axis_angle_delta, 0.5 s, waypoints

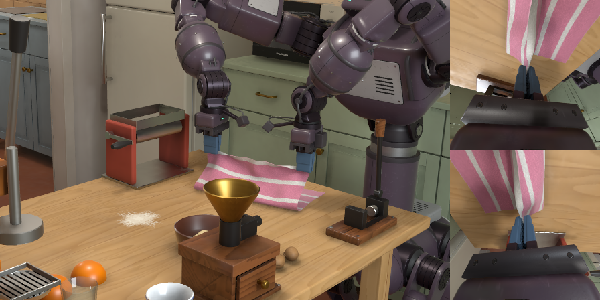R 607 -232 110, -1 0 -100, 97 25 -1, 3. L 545 28 108, 2 2 -100, -97 -24 -2, 3. Camera 2010 1027 682, -72 -63 -29, -66 75 3

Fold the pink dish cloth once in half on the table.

right position: -8.4 -1.8 -5.3
left position: -8.4 -2.3 -5.5; rotation: -0.84 0.30 0.46 0.3; gripper: 0.3
